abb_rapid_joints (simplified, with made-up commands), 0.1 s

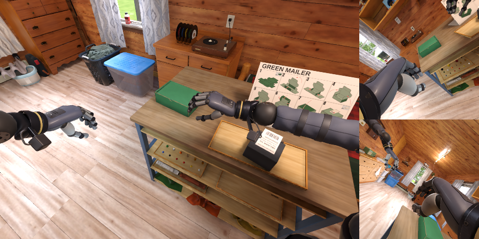R joints 57 71 -76 111 4 19 68, 520 -160 234, 40 62 -67, 35 57 74, 30, tips 15 25 124, 21 69 125, 4 69 125, -12 70 121, -28 72 109. L joints 106 68 -116 118 75 -27 19, 529 203 223, 20 -17 -96, -74 62 -26, 20, tips 15 -29 124, 21 -64 126, 4 -64 126, -12 -65 122, -27 -67 109. Torso joints 759. Base. Head -12 46. Camera 125 -15 632, 68 -15 -72, -22 -98 0
T_ROB_R: MoveAbsJ [57.3,71.2,-75.8,111.0,3.5,18.7,67.9], v10, fine, tool0;
T_ROB_R: g_MoveTo 29.8;
T_ROB_R: Set_thumb [15.2,24.6,124.5];
T_ROB_R: Set_index [21.1,69.5,125.2];
T_ROB_R: Set_middle [3.9,69.3,125.0];
T_ROB_R: Set_ring [-12.4,69.6,121.5];
T_ROB_R: Set_little [-27.5,72.2,109.3];
T_ROB_L: MoveAbsJ [106.2,67.6,-116.0,117.5,74.9,-26.5,19.3], v10, fine, tool0;
T_ROB_L: g_MoveTo 19.8;
T_ROB_L: Set_thumb [15.2,-29.4,124.2];
T_ROB_L: Set_index [21.2,-64.3,125.8];
T_ROB_L: Set_middle [4.1,-64.0,125.7];
T_ROB_L: Set_ring [-12.3,-64.7,121.9];
T_ROB_L: Set_little [-27.3,-66.8,109.1];
Set_torso [759.1];
Set_base [0.0,0.0,0.0];
Set_head [-12.5,46.0];

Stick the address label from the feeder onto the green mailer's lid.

T_ROB_R: MoveAbsJ [57.3,71.2,-75.8,110.8,3.6,19.0,67.9], v400, fine, tool0;
T_ROB_R: g_MoveTo 30.1;
T_ROB_R: Set_thumb [15.3,24.4,124.5];
T_ROB_R: Set_index [21.1,69.7,125.3];
T_ROB_R: Set_middle [4.0,68.9,125.1];
T_ROB_R: Set_ring [-12.4,69.4,121.5];
T_ROB_R: Set_little [-27.4,72.0,109.3];
T_ROB_L: MoveAbsJ [106.1,67.1,-116.0,117.2,75.0,-26.6,19.4], v500, fine, tool0;
T_ROB_L: g_MoveTo 20.0;
T_ROB_L: Set_thumb [15.3,-29.1,124.2];
T_ROB_L: Set_index [21.2,-64.3,125.3];
T_ROB_L: Set_middle [4.1,-64.0,125.2];
T_ROB_L: Set_ring [-12.4,-65.5,121.9];
T_ROB_L: Set_little [-27.3,-66.5,109.1];
Set_base [47.1,-2.2,-5.7];
